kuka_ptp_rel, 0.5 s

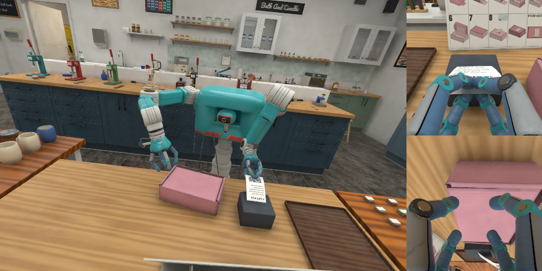R joints 85 45 -70 65 -75 76 82, 602 -173 947, 7 34 -94, -69 69 20, 54, tips 0 -34 123, 33 0 123, 0 33 123, -33 0 123. L joints 118 20 -142 125 -151 93 123, 506 190 922, 96 19 -23, 29 -66 69, 0, tips 0 7 120, 7 0 120, 0 -7 120, -6 0 119. Torso joints 394. Base. Camera 1190 99 1387, -89 -20 -41, -26 96 9

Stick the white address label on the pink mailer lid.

R: PTP_REL {A1 -0.29, A2 -0.21, A3 -0.11, A4 -0.19, A5 -0.10, A6 -0.25, A7 -0.16}
R: GRIP(53.4)
L: PTP_REL {A1 1.98, A2 -0.56, A3 0.74, A4 0.86, A5 1.65, A6 0.49, A7 -0.06}
L: GRIP(0.0)
L: SET_thumb({thumb_x 0.0, thumb_y 0.6, thumb_z 1.1})
SET_torso({t1 3.0})
